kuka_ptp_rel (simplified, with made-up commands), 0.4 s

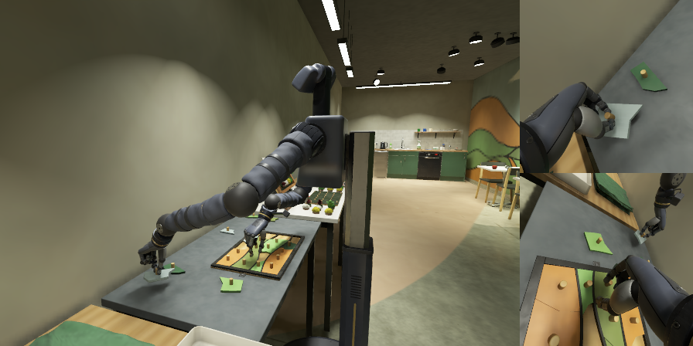R joints 21 13 -78 108 11 -62 21, 285 127 868, 2 2 -100, 46 89 3, 17, tips 15 24 124, 15 70 126, 7 43 69, -10 41 61, -22 40 56. L joints 33 58 -54 77 71 -32 -7, 561 406 870, 1 0 -100, -96 30 -1, 3, tips 15 -33 124, 16 -58 126, 6 -45 67, -9 -40 59, -21 -39 54. Torso joints 833. Base. Camera -122 1165 1354, 35 -93 -14, -94 -35 0

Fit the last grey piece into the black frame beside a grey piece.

R: PTP_REL {A1 3.73, A2 10.30, A3 6.64, A4 1.61, A5 9.82, A6 3.91, A7 -2.66}
R: GRIP(17.9)
R: SET_middle({middle_x 0.1, middle_y -0.2, middle_z 1.6})
R: SET_ring({ring_x 0.1, ring_y 0.2, ring_z 1.6})
R: SET_little({little_x -0.2, little_y -0.2, little_z 1.9})
L: PTP_REL {A1 -8.65, A2 -4.68, A3 4.77, A4 19.67, A5 -38.57, A6 -14.23, A7 44.48}
L: GRIP(0.0)
L: SET_middle({middle_x 0.1, middle_y -0.2, middle_z -1.3})
